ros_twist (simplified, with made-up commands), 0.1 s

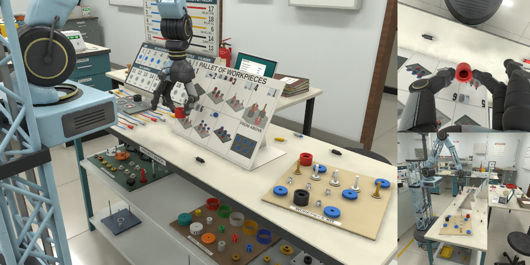R 507 -8 142, 0 -1 -100, -12 99 -1, 34, tips 0 -30 175, 30 97 176, 0 28 177, -30 95 176. Base. Camera -309 -841 566, 68 62 -41, 67 -74 -1

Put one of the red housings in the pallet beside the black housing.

twist: {linear: {x: 0.082, y: 0.332, z: 0.000}, angular: {x: -0.01, y: 0.03, z: 0.58}}
gripper: {position: 0.019}
thumb: {thumb_x: 0.000, thumb_y: 0.000, thumb_z: 0.000}
index: {index_x: 0.000, index_y: 0.000, index_z: 0.000}
middle: {middle_x: 0.000, middle_y: 0.000, middle_z: 0.000}
ring: {ring_x: 0.000, ring_y: 0.000, ring_z: 0.000}
cmd_vel: {linear: {x: 0.000, y: 0.000}, angular: {z: 0.00}}
